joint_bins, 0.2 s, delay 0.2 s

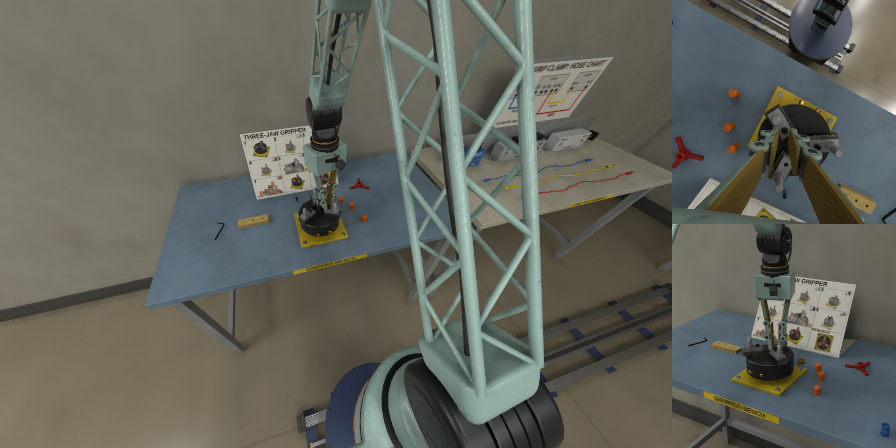R joints -5 33 116 0 31 -16, 697 55 149, 0 0 -100, -35 94 0, 19. Torso joints 167. Camera 56 190 745, 65 -17 -74, -26 -97 0

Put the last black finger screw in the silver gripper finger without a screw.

127 123 120 128 141 127 47 128
